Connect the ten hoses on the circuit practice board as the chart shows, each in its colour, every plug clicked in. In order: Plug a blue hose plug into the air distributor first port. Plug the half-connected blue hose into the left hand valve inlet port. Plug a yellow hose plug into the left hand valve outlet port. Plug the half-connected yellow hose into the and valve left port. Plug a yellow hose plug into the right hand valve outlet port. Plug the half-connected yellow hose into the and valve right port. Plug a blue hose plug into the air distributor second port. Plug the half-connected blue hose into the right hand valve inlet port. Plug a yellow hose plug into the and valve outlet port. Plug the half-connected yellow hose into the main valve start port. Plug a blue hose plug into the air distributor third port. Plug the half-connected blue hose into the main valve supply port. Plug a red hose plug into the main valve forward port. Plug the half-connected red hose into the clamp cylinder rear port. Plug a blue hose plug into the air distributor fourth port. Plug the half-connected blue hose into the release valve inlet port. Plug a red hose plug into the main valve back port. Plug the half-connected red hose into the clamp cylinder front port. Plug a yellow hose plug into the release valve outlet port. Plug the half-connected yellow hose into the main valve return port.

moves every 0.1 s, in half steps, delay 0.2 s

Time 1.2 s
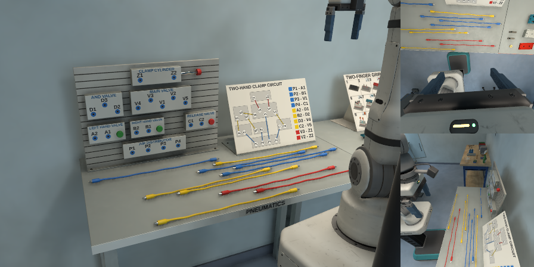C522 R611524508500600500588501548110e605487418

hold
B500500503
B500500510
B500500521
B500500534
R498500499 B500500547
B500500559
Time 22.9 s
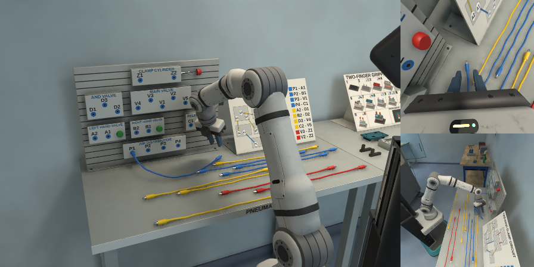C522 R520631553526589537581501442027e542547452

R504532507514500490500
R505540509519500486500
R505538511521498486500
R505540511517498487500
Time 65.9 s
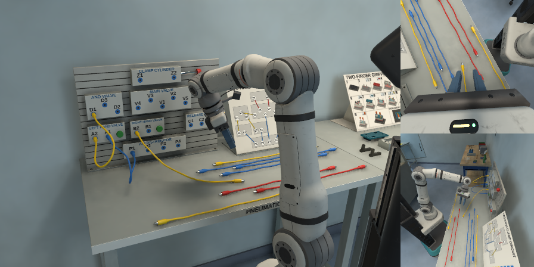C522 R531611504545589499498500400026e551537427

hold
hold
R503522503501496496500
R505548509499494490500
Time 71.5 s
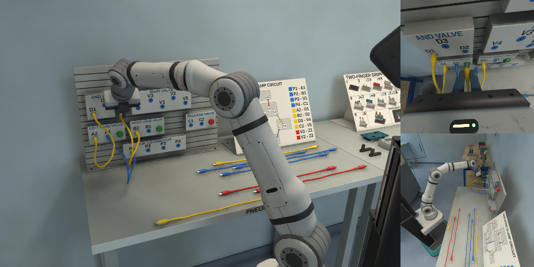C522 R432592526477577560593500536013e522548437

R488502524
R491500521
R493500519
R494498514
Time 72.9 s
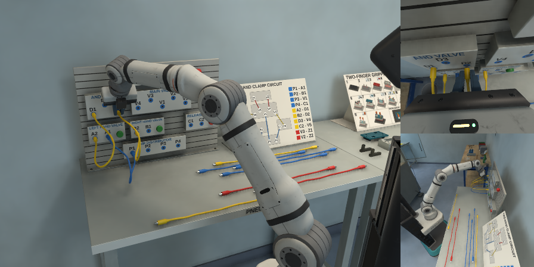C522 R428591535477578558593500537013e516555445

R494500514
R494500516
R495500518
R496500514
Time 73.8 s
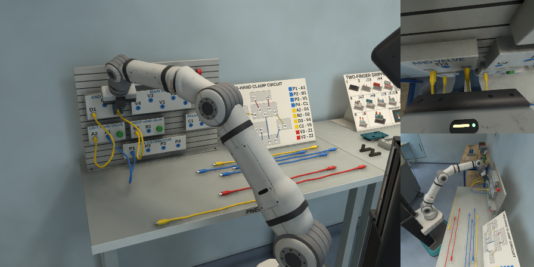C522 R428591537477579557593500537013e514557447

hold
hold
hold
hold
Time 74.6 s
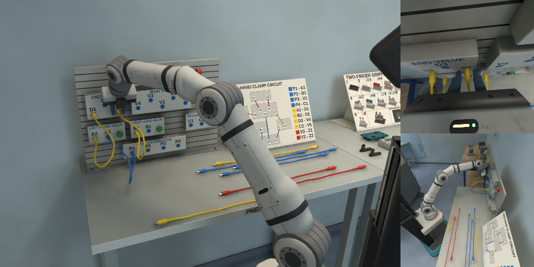C522 R428592537477578558593500537027e514556446

R584504482493468496500
R607526488492458492500
R616540490491452490500
R620552491491450490500
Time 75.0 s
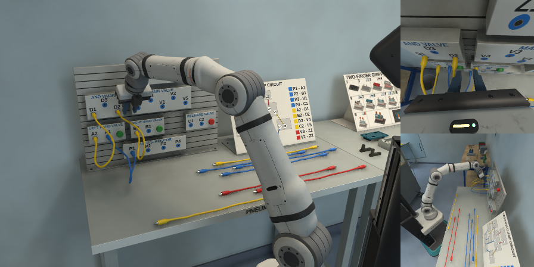C522 R442590533469580551585500553027e526548441

R622556490492450492500
R621554487493450491500
R621550487495448491500
R625548485497446490500
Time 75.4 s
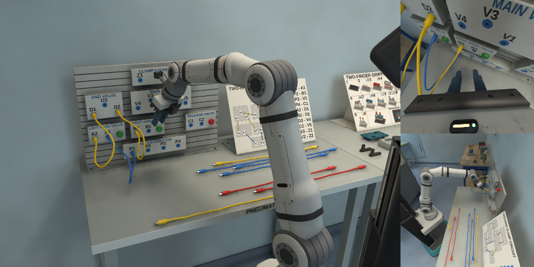C522 R467601531459585532560499580027e543541436

R627552487498446492500
R621554488496446495500
R613554489496444495500
R607552490498446494500
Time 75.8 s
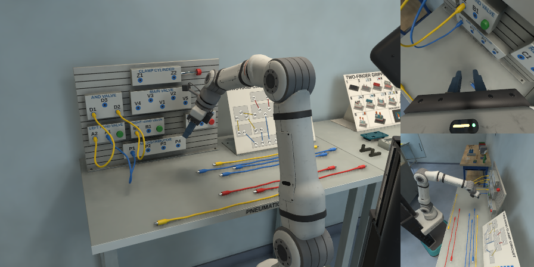C522 R494612528454588514526498597027e552539435

R602550492499450496500
R590544493499456496500
R577540495499460496500
R563532495499468496500
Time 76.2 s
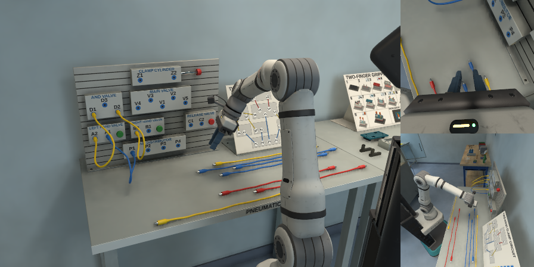C522 R516623525454588495489499599027e557540440

R553526495499474498500
R536518496499482498500
R524514497499488498500
R512508499
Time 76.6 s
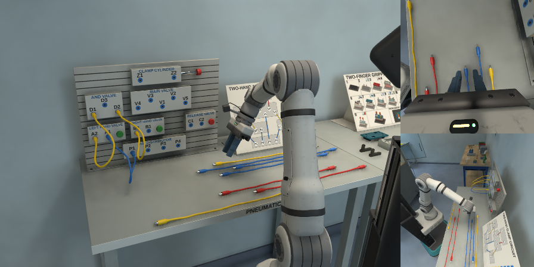C522 R530629524457589485466500594027e561543447

R504502501500498500500
hold
hold
R496516499496500507500
R493532498492500517500
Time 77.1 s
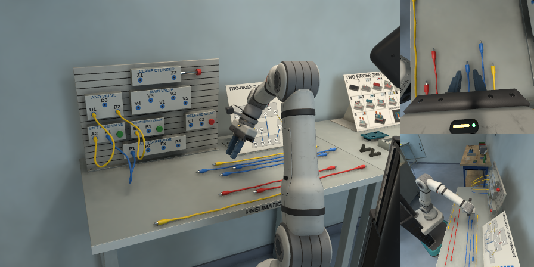C522 R531630524458589483463500593027e561543448

R494540500490500524500
R493538498491500526500
R493542496493500519500
R491544496495500512500
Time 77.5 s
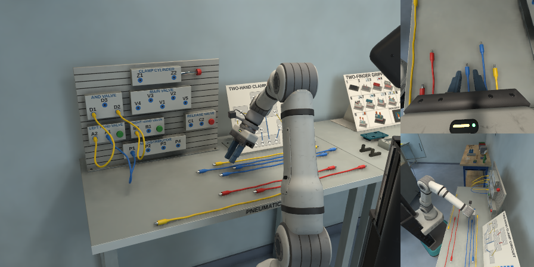C522 R530636524449584479463500593027e562545453

R491540496498500507500
R493534496
R493524498
R496514499
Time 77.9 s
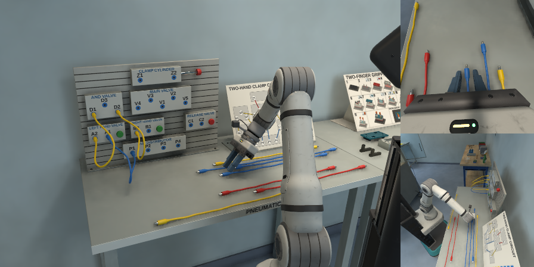C522 R528645523440577476463500593027e563549459

R498508501
hold
hold
R500498500500502500473
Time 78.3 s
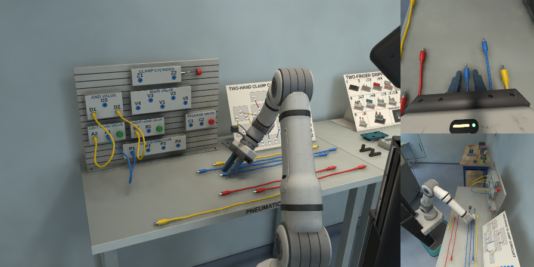C522 R527648523440577476463500593027e563550461

hold
R499500498500500500500
hold
R500500500
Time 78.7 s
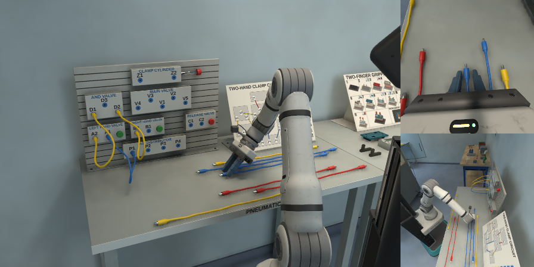C522 R527648523440577477464500593020e563550461

hold
hold
hold
R494480502498504499500
R484462502496512499500
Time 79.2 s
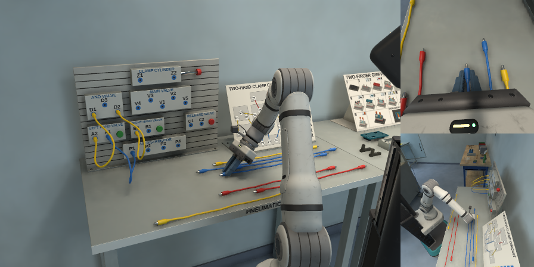C522 R527648523440577476464500593012e563550461

R470456502489524499500
R454460505484534501500
R439468505479544500500
R430478503477550500500
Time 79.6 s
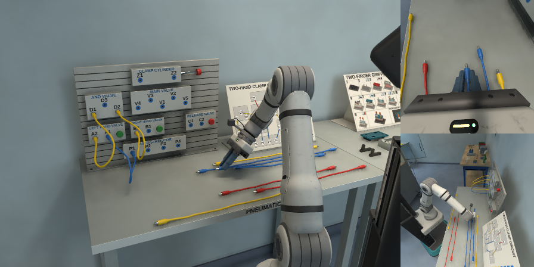C522 R523641523438576480476506597012e562548457

R426488504476552505500
R423496507477554507500
R423500507476554509500
R421502508477554508500
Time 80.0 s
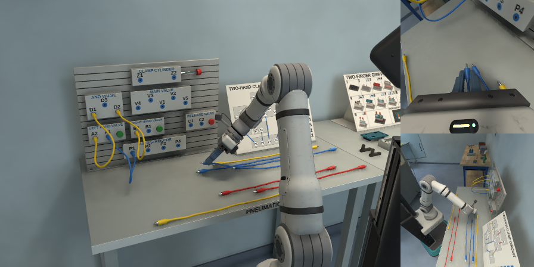C522 R508637525432572491511523597013e558545452

R422500512478554510500
R420498510479554512500
R420496510479554514500
R421496508480554516500
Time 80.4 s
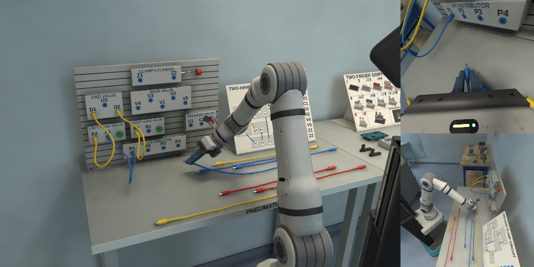C522 R491637527426567507545540580012e553544449

R423492507482550516500
R425492507484546517500
R430492509486540516500
R437492514487534514500
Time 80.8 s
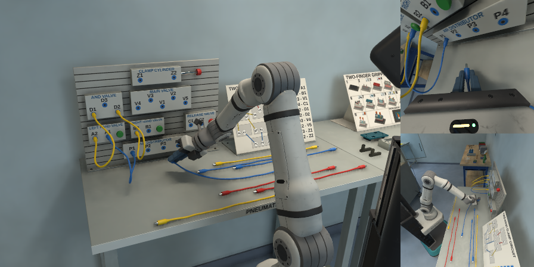C522 R474636529426562526565556552012e548543446

R445494520491526513500
R454496521493520510500
R467498522496514507500
R481498520
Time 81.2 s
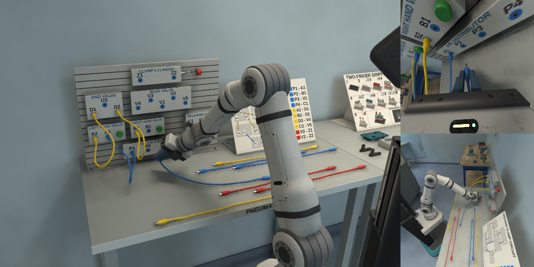C522 R461635532427557538568566531012e542545446

R491500513
R497500505500500500500
hold
hold
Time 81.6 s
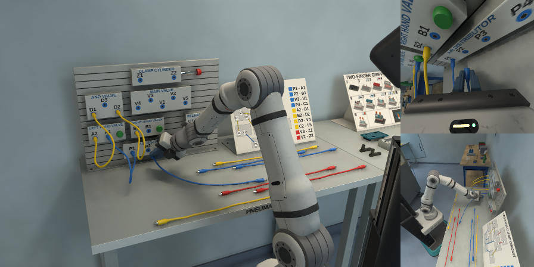C522 R457635535428556541568568527012e539546448

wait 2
R494500510
R490500522
R489500526
R490498522
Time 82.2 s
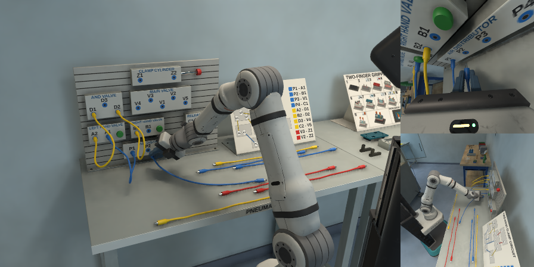C522 R456635537428556541568568527012e538547449

R493498519
R495500518
R495498518
R494500514
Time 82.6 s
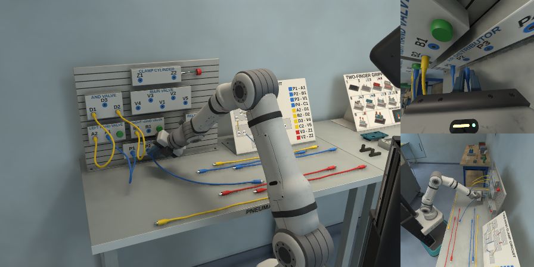C522 R454635541428556540568568527012e537549452

R495500512
R496498509
R496500509
hold
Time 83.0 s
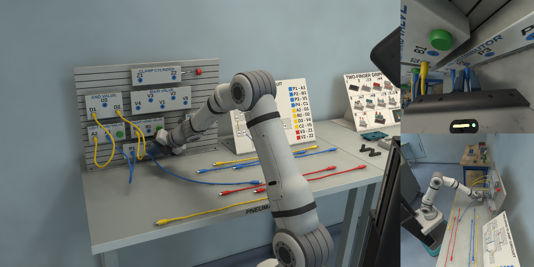C522 R453635544428556540568568527012e536550454

hold
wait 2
R497500505
R496500509
R496500514
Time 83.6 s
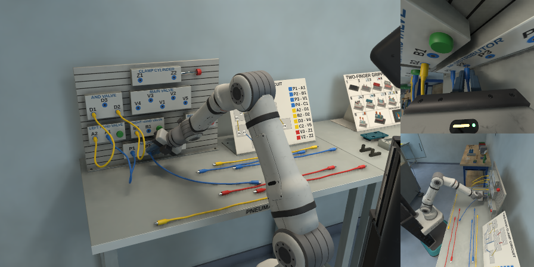C522 R453635545427556540568568527012e535551455

R494500516
R493500519
R494500516
hold
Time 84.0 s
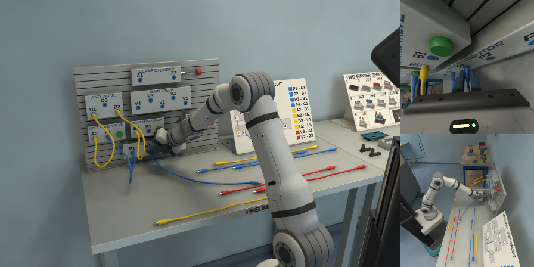C522 R452635546427556540568568527012e535551456

R496500514
hold
hold
R496500509
R498500507502502499515
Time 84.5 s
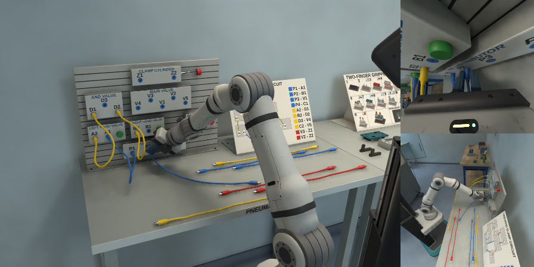C522 R452635547427556539568568527012e535552456

R497500505
hold
hold
R504496499
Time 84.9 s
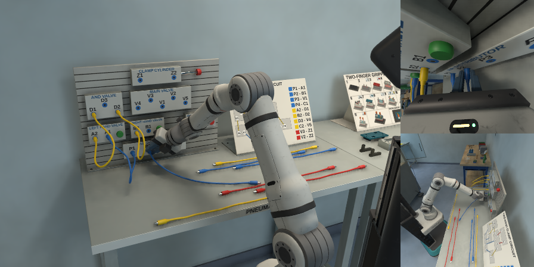C522 R452635547428556540568568527018e535552456

R519488495500502500500
R538476487497504497500
R564462482495508491500
R585458478491514484500
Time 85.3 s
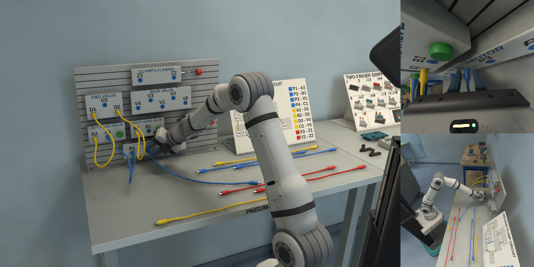C522 R453634547428556540568568527027e536551455

R601462475486520479500
R607466474483526476500
R610472471483532476500
R611474466481540476500
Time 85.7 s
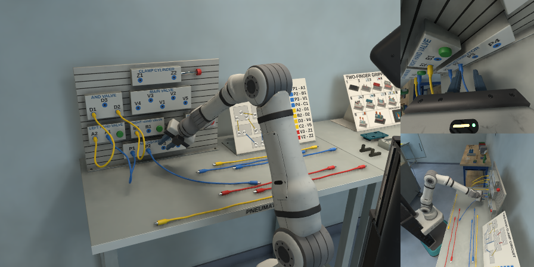C522 R473625542440568543578561513027e547542441

R612478464481546476500
R612478464481554478500
R612478462481562478500
R607480459483568478500
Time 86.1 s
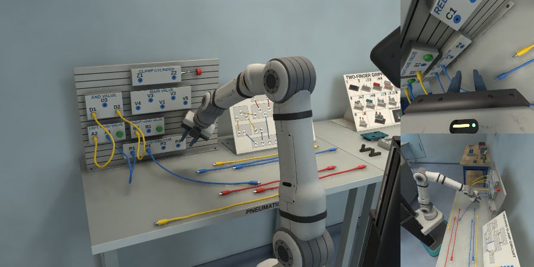C522 R493621535462580547586549486027e552538431

R601482459486570479500
R592482459486572479500
R583484462486572479500
R575486464484572482500
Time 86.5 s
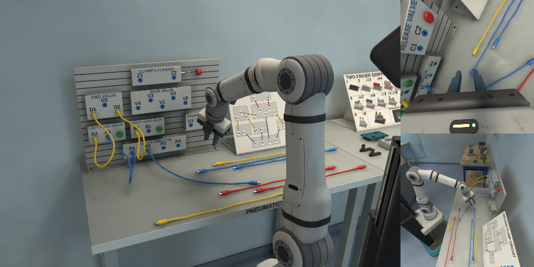C522 R515616527496588546575533443027e557536421

R571488465482572482500
R567488466483568484500
R560492469484564486500
R552494471484556488500
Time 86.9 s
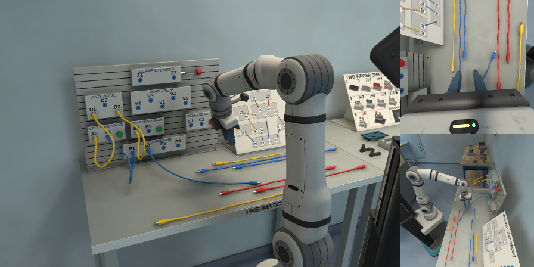C522 R532613519528591530539518410027e556536422

R545494475485548492500
R536494479488540493500
R530494481490532494500
R519498486493522496500
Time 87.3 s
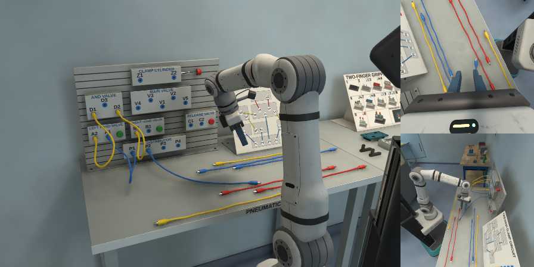C522 R543612513542590505500505400027e555537428

R514498490495514497500
R507498496498508499500
hold
hold
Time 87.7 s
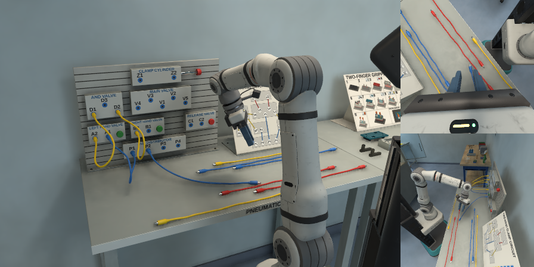C522 R548611510545589492482500402027e555538430

R501522498501496496500
R505546495499492490500
R506568490498490484500
R504580486497488482500
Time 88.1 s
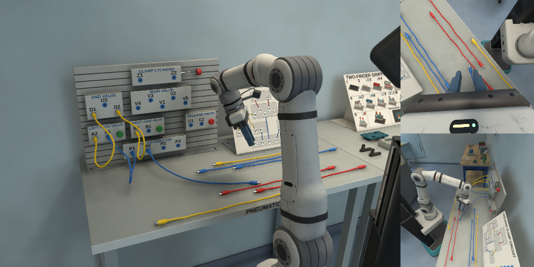C522 R549614510547588492483501402027e554538431

R504584486497488482500
R504578491499488482500
R505570495500490485500
R507560496499492490500
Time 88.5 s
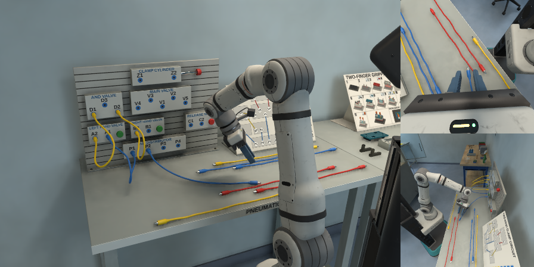C522 R550628507557582494490500401027e551539435

R510550497
R508540498499498498500
R506528500
R505518503
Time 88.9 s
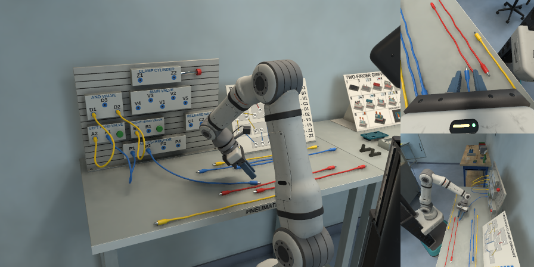C522 R551642507564577497495500400027e547542441

R501508512
R497504519
R497506513
R501510502
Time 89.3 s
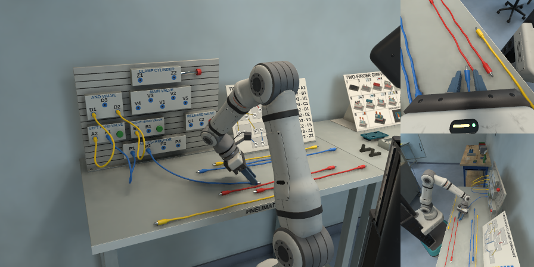C522 R552646507564577497496500400027e546543444

R501510498
R499506498
R500504500
hold
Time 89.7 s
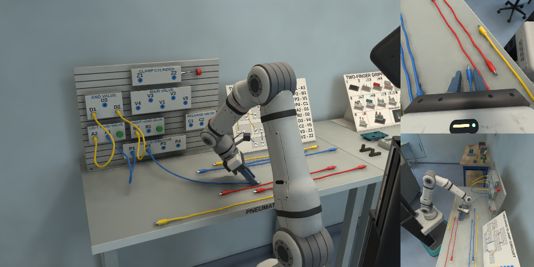C522 R552648509564577497496500400027e545544446

hold
R500498500500500500473
hold
hold
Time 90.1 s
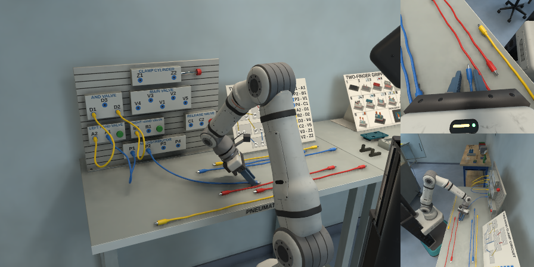C522 R552648509564577497496500400027e545544446

hold
hold
hold
hold
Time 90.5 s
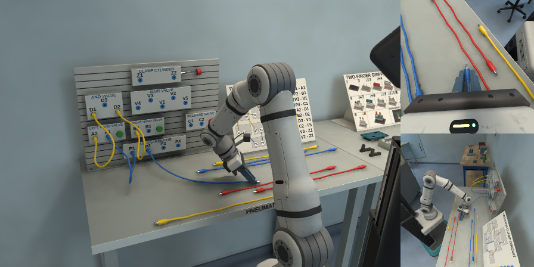C522 R552648509564577497496500400013e545544446

hold
R492484502500496500500
R481468505500490500500
R457454510501480502500
R436448516501468502500
R417448523501456502500
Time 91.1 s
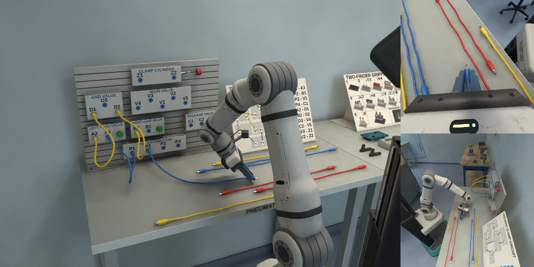C522 R549644510564577501501500400013e545543444

R408454528499450502500
R406460529499446502500
R410468526499444502500
R415472524499444502500
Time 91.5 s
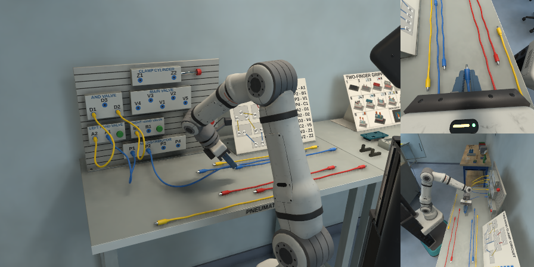C522 R531633515559578521533500406013e543541438

R420474525499444502500
R425476521499444502500
R429478520499444502500
R429478522501444502500
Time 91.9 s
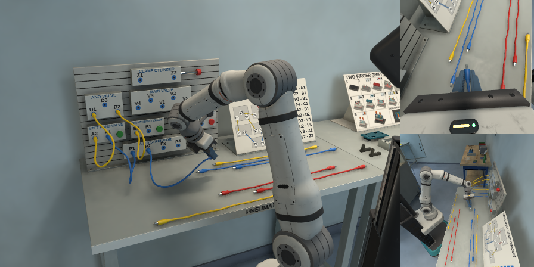C522 R513628520545579541568499427013e541540433

R427476527501444502500
R425474528501444502500
R425476528501444502500
R419476523502444501500
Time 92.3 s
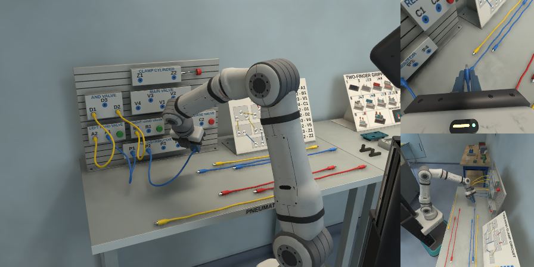C522 R497623525524579556592500461013e542539430

R416476520502444501500
R417478515502448501500
R420482512502454501500
R424488511502460501500
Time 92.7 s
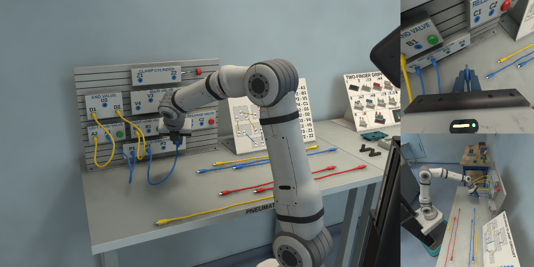C522 R480618530500579562600500500013e542540430

R432492511502464501500
R444492514504470501500
R455494517502478501500
R468500519502488501500
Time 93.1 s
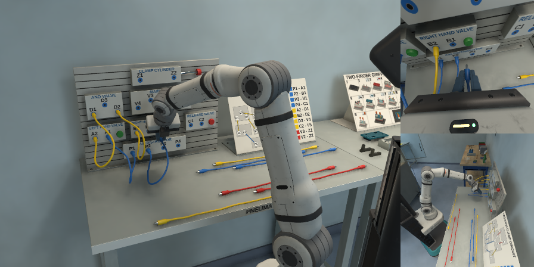C522 R465615532482578560596500529013e538541433

R480502518500494500500
R490502509
hold
hold
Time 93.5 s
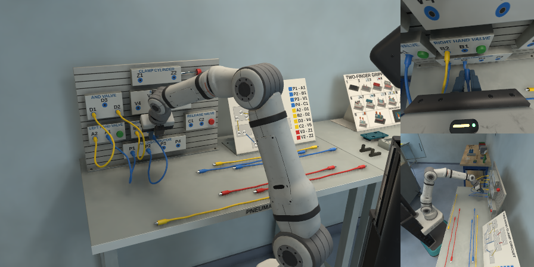C522 R459615536477577559593500537013e535543437

hold
hold
R494496514
R489494526498500499500
R487498529
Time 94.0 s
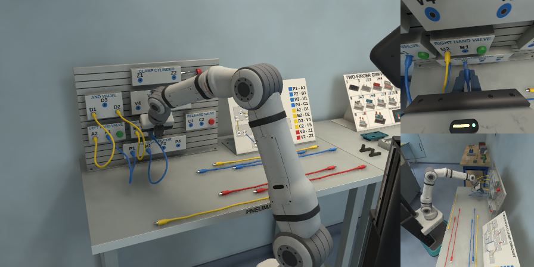C522 R458615536477577559593500537013e535543437

R490500524
R491500521
R493500519
R492500517
